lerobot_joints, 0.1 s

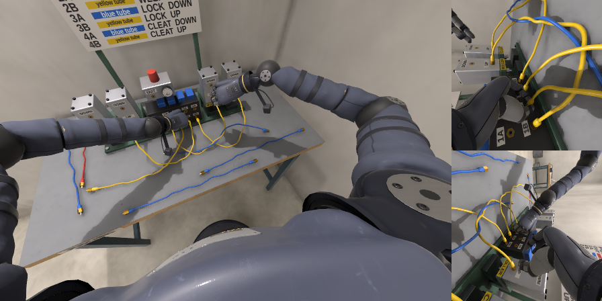R joints 64 54 -68 102 94 -41 -82, 593 -145 189, 69 16 -71, -23 97 -1, 13, tips 15 27 124, 15 66 125, 6 44 74, -10 40 66, -21 39 59. L joints 88 24 -123 86 13 -20 36, 646 41 55, 66 12 -74, -18 98 0, 0, tips 17 -37 123, 19 -58 125, 6 -45 63, -10 -43 56, -22 -42 51. Torso joints 757. Base. Camera 115 -20 603, 50 -16 -85, -30 -95 0
{"right_j1.pos": 63.8, "right_j2.pos": 53.9, "right_j3.pos": -67.5, "right_j4.pos": 102.4, "right_j5.pos": 94.3, "right_j6.pos": -41.2, "right_j7.pos": -82.4, "right_grip.pos": 13, "right_thumb_x.pos": 14.7, "right_thumb_y.pos": 27.3, "right_thumb_z.pos": 124.3, "right_index_x.pos": 15.0, "right_index_y.pos": 66.3, "right_index_z.pos": 125.4, "right_middle_x.pos": 5.8, "right_middle_y.pos": 43.7, "right_middle_z.pos": 74.4, "right_ring_x.pos": -9.6, "right_ring_y.pos": 40.3, "right_ring_z.pos": 65.6, "right_little_x.pos": -21.4, "right_little_y.pos": 39.1, "right_little_z.pos": 59.4, "left_j1.pos": 87.9, "left_j2.pos": 23.7, "left_j3.pos": -123.5, "left_j4.pos": 86.5, "left_j5.pos": 12.8, "left_j6.pos": -20.5, "left_j7.pos": 35.7, "left_grip.pos": 0, "left_thumb_x.pos": 17.2, "left_thumb_y.pos": -37.3, "left_thumb_z.pos": 123.5, "left_index_x.pos": 19.5, "left_index_y.pos": -57.8, "left_index_z.pos": 124.7, "left_middle_x.pos": 6.5, "left_middle_y.pos": -44.8, "left_middle_z.pos": 62.6, "left_ring_x.pos": -10.1, "left_ring_y.pos": -42.5, "left_ring_z.pos": 55.9, "left_little_x.pos": -21.6, "left_little_y.pos": -41.6, "left_little_z.pos": 51.0, "t1.pos": 756.8, "forward.pos": 0.0, "left.pos": 0.0, "turn_left.pos": 0.0}

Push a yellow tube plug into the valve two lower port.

{"right_j1.pos": 63.8, "right_j2.pos": 53.7, "right_j3.pos": -67.5, "right_j4.pos": 102.2, "right_j5.pos": 94.3, "right_j6.pos": -41.3, "right_j7.pos": -82.4, "right_grip.pos": 13, "right_thumb_x.pos": 14.7, "right_thumb_y.pos": 27.4, "right_thumb_z.pos": 124.3, "right_index_x.pos": 14.8, "right_index_y.pos": 66.0, "right_index_z.pos": 125.4, "right_middle_x.pos": 5.7, "right_middle_y.pos": 43.8, "right_middle_z.pos": 74.6, "right_ring_x.pos": -9.7, "right_ring_y.pos": 40.4, "right_ring_z.pos": 65.6, "right_little_x.pos": -21.5, "right_little_y.pos": 38.6, "right_little_z.pos": 59.5, "left_j1.pos": 87.7, "left_j2.pos": 23.6, "left_j3.pos": -123.4, "left_j4.pos": 85.9, "left_j5.pos": 12.8, "left_j6.pos": -20.5, "left_j7.pos": 35.7, "left_grip.pos": 3, "left_thumb_x.pos": 18.2, "left_thumb_y.pos": -34.3, "left_thumb_z.pos": 123.5, "left_index_x.pos": 15.5, "left_index_y.pos": -61.8, "left_index_z.pos": 124.7, "left_middle_x.pos": 6.5, "left_middle_y.pos": -44.8, "left_middle_z.pos": 62.6, "left_ring_x.pos": -10.6, "left_ring_y.pos": -42.1, "left_ring_z.pos": 56.2, "left_little_x.pos": -21.0, "left_little_y.pos": -40.9, "left_little_z.pos": 51.1, "t1.pos": 756.8, "forward.pos": 0.1, "left.pos": 0.0, "turn_left.pos": 0.0}
